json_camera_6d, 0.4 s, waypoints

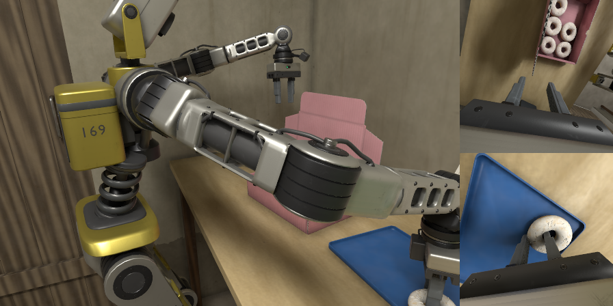R 369 261 591, 5 95 32, -44 30 -85, 29. L 188 -183 1110, 6 98 17, -86 14 -48, 44. Base. Camera 477, -5 -95 -32
{"right": {"position": [0.369, 0.261, 0.591], "rotation": [0.898, 0.099, -0.429, -0.438, 0.304, -0.846], "gripper": 0.029}, "left": {"position": [0.188, -0.183, 1.110], "rotation": [0.499, 0.121, -0.858, -0.865, 0.136, -0.484], "gripper": 0.044}, "base": [0.000, 0.000, 0.000]}

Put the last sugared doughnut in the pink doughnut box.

{"right": {"position": [0.361, 0.215, 0.592], "rotation": [0.897, 0.099, -0.430, -0.439, 0.304, -0.845], "gripper": 0.028}, "left": {"position": [0.188, -0.183, 1.110], "rotation": [0.499, 0.121, -0.858, -0.865, 0.136, -0.484], "gripper": 0.044}, "base": [0.000, 0.000, 0.000]}
